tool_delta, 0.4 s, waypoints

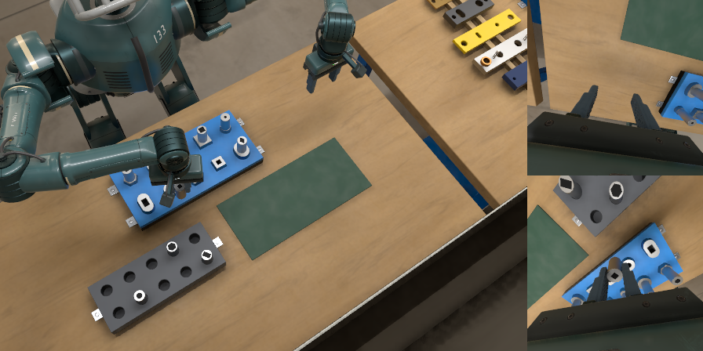R -122 1118 466, 0 100 0, -99 0 -12, 24. L 218 1096 757, 0 100 0, -84 0 -55, 60. Base. Camera 1253, 6 91 41, 100 -6 0

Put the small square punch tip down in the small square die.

R414419502500500524476 L500500500 B500500500
